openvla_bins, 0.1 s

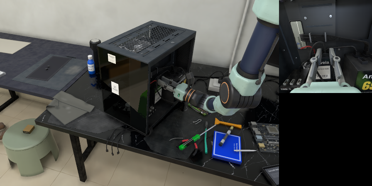R 110 -56 1100, -79 -45 41, 60 -44 67, 23. Base. Camera 789, 1 -82 -58

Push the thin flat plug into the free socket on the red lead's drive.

128 128 128 128 128 128 1 128 128 128
